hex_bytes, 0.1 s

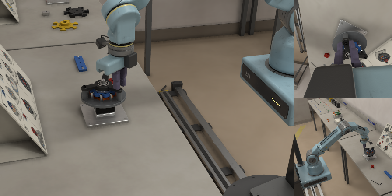R -55 623 1180, 0 100 0, -61 0 -79, 14. Base. Camera 743, 1 49 87, 100 -2 0

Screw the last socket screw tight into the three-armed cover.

7F58047FE801800690CD6800800800
